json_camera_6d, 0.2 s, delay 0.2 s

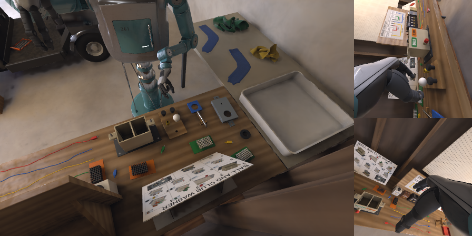R -346 -239 462, 0 51 86, 10 86 -51, 96, tips 15 -12 123, 21 106 124, 4 106 125. L -41 -139 952, 46 80 39, 50 -60 63, 28, tips 15 -17 125, 15 -76 125, 7 -44 74. Base. Camera 863, 0 -51 -86
{"right": {"position": [-0.346, -0.239, 0.462], "rotation": [0.995, -0.089, 0.054, 0.104, 0.855, -0.508], "gripper": 0.096, "thumb": [0.015, -0.012, 0.123], "index": [0.021, 0.106, 0.124], "middle": [0.004, 0.106, 0.125]}, "left": {"position": [-0.041, -0.139, 0.952], "rotation": [-0.732, 0.093, 0.674, 0.500, -0.599, 0.625], "gripper": 0.028, "thumb": [0.015, -0.017, 0.125], "index": [0.015, -0.076, 0.125], "middle": [0.007, -0.044, 0.074]}, "base": [0.000, 0.000, 0.000]}

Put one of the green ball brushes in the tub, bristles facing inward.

{"right": {"position": [-0.346, -0.237, 0.462], "rotation": [0.995, -0.089, 0.054, 0.104, 0.856, -0.507], "gripper": 0.096, "thumb": [0.015, -0.012, 0.123], "index": [0.021, 0.106, 0.124], "middle": [0.004, 0.106, 0.125]}, "left": {"position": [-0.041, -0.138, 0.951], "rotation": [-0.732, 0.092, 0.675, 0.501, -0.600, 0.624], "gripper": 0.028, "thumb": [0.015, -0.017, 0.125], "index": [0.015, -0.076, 0.125], "middle": [0.007, -0.044, 0.074]}, "base": [0.057, -0.021, 0.138]}
